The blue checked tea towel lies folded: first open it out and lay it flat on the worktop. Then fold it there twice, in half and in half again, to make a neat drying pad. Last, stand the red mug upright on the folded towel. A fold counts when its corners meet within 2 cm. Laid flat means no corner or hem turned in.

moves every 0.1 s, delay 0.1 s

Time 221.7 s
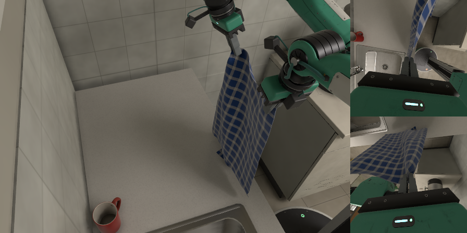C548 R541628428543590489469526592004e588599491 L554628373490596528595500533002e606575277

hold
hold
hold
hold
hold
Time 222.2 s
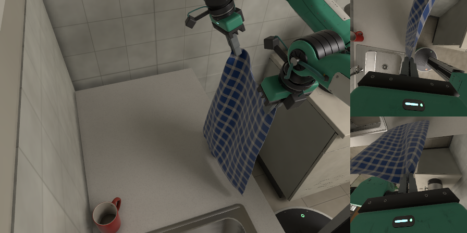C548 R542628428543590489469526592004e588599491 L554629373491596528594500533002e606575277

hold
hold
hold
hold
hold
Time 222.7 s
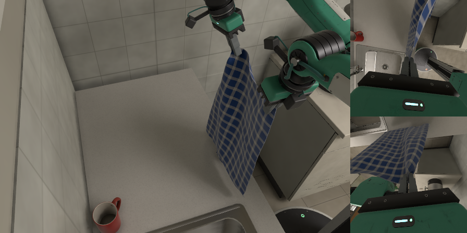C548 R542628428543590489469526592004e588599491 L554629373491596528594500533002e606575277

hold
hold
hold
hold
hold
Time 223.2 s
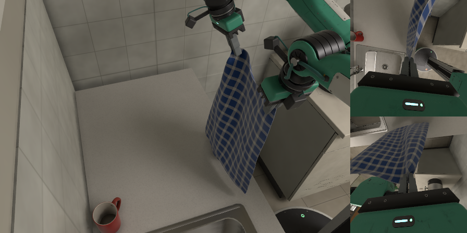C548 R542628428543590489469526592004e588599491 L554629373491596528594500533002e606575277

hold
hold
hold
hold
hold
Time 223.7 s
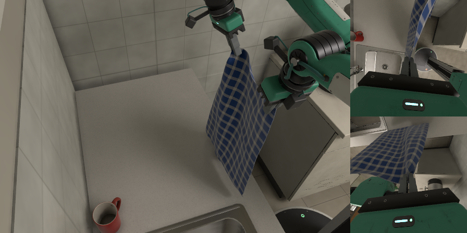C548 R542628428543590489469526592004e588599491 L554629373491596528594500533002e606575277

hold
hold
hold
hold
hold
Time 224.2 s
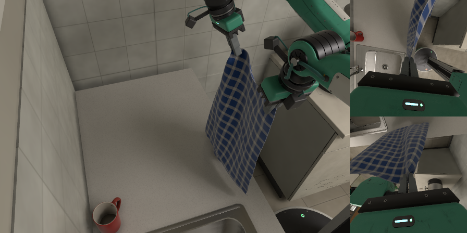C548 R542628428543590489469526592004e588599491 L554629373491596528594500533002e606575277

hold
hold
hold
hold
hold
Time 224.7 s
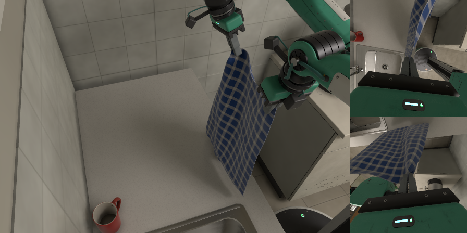C548 R542628428543590489469526592004e588599491 L554629373491596528594500533002e606575277

hold
hold
hold
hold
hold
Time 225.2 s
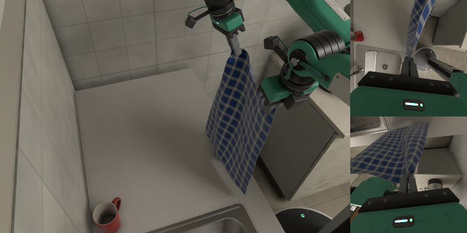C548 R542628428543590489469526592004e588599491 L554629373491596528594500533002e606575277

hold
hold
hold
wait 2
R494494496501502502500 L499501500503498502500
R486488493502504505500 L497503501507496504500
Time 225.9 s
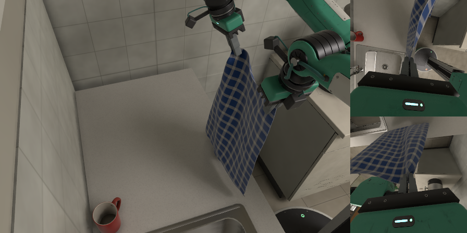C548 R540627427542590489470525592004e588598490 L553629373489595529594500534002e606575276

R478481490502506507500 L494505501511493505500
R473477488503507509500 L493506501514492507500
R470475487503508510500 L492507503515491508500e503503483
R470476487503508510500 L492507504515490508500e505500486
R472477488503509510500 L492506505515490508500e505499490
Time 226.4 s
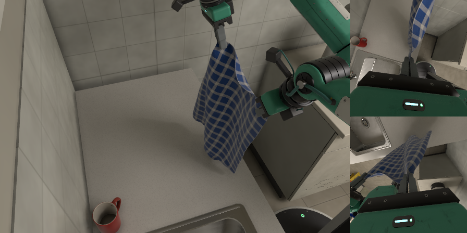C548 R526616421527596489479517596004e583589481 L548632375473584547588501548002e608576268

R475479487503509510500 L491507505514490508500
R478481484504509510500e494480478 L489509504513489509500
R482484482503508510500e495482480 L489510503512489510500
R487487484503506508500 L491508503510491509500
R492490488502505506500 L493505502508492508500
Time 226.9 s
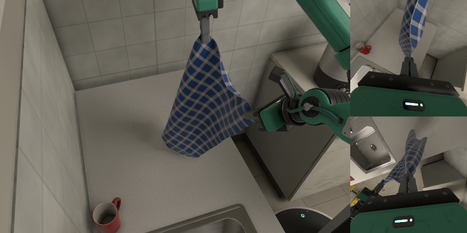C548 R514608414510599492491509599004e581580471 L542637377452566557577501563002e613569270

R493492490502505505500 L492504502507492507500e513478529
R492493490502505506500 L495507503506494506500e498497513
R490491486502506507500 L495511504507493506500e472535482
R487489482502507508500 L491511504510491508500e457561467
R487490479503508508500 L485509503511488511500e456571473
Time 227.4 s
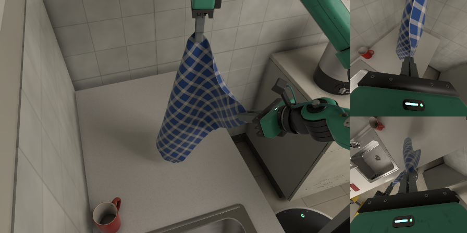C548 R509605409500600494500506600004e580576467 L539642380440555557570502572002e612568275

R489491480503508509500 L484508505510487512500
R492493484503508510500 L485509509509487513500
R494493486503508510500 L486508510508486513500
R494495484503509510500 L485509509507486513500
R494495481503509510500e493497485 L484509507507486513500
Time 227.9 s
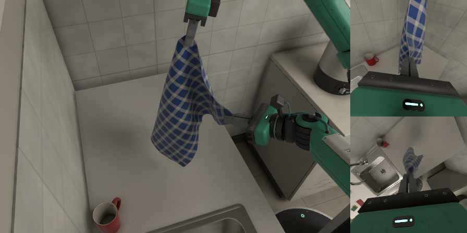C548 R503601399482598502515501599004e580570458 L529648383416530546548501588002e592603271

R494496480503508510500e492498486 L482510506507486513500
R494497481504509510500 L479510506506487513500e485542526
R496497483504509510500e495496486 L477509507505488514500e487541528
R499497484503510511500e493500488 L475509507505488516500e490537532
R499497485503510512500e495498487 L474507507504489517500e493531535
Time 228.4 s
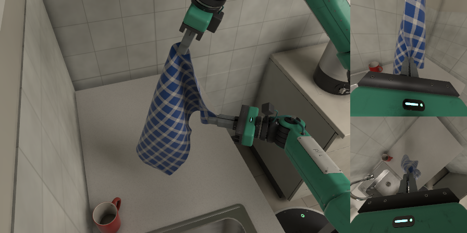C548 R499600390466593512532499595004e577569452 L516654386404504526526501597002e585623285

R499498486504510511500 L473508508504490516500e495531536
R500498486503509510500 L477506506503492514500e497527533
R501498488502507508500 L483504503503494511500e499521525
R501499493 L492502501501496506500e500512515
R502497497501501502500 L498499500500498502514
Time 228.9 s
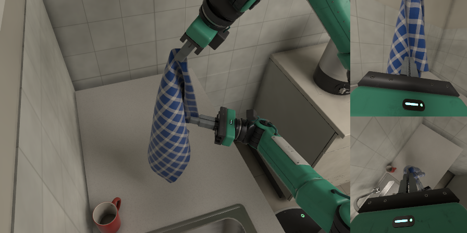C548 R498600384455587522544501590004e578565446 L505657389402482513513500599002e584634299

hold
hold
hold
L502499499
L506500498
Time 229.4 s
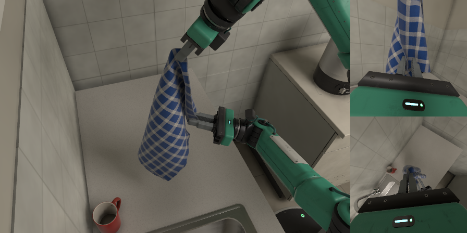C548 R498600384454586522544500590004e578565446 L505657389402482512512500599016e584634299

L512501497
L520502496
L525503496500500500504e499501495
L527503496e499500497
L526503496501500500530e500501495
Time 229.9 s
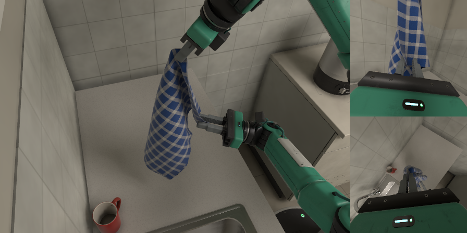C548 R498600384454586522544500590004e578565446 L514659388402483512512500599020e584634296

L523503497e500502496
L517502497
L510500498
hold
hold
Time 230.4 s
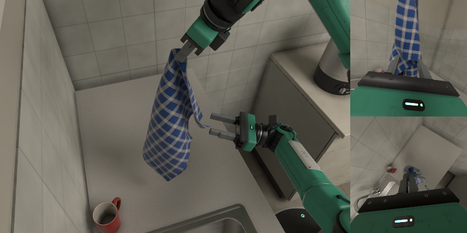C548 R498600384454586522544500590004e578565446 L521660387402483512512500599050e584634295

hold
hold
hold
hold
hold
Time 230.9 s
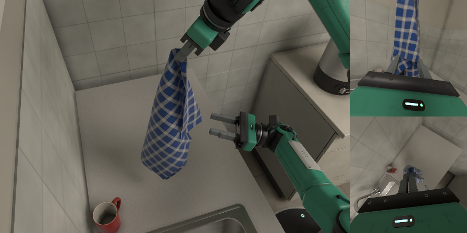C548 R498600384454586522544500590004e578565446 L521660387402483512512500599050e584635295

hold
hold
hold
hold
hold
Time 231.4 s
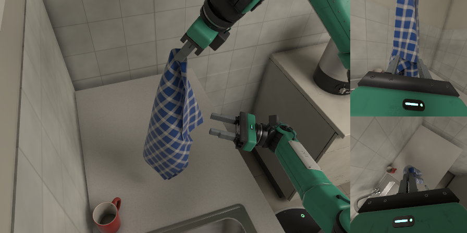C548 R498600384454586522544500590004e578565446 L521660387402483512512500599050e584635295

hold
hold
hold
hold
hold
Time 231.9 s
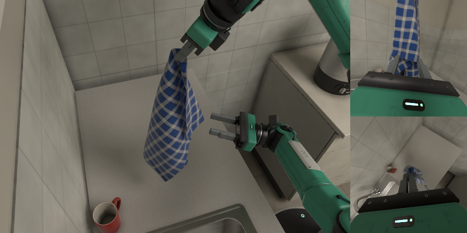C548 R498600384454586522544500590004e578565446 L521660387402483512512500599050e584635295

hold
hold
hold
hold
hold
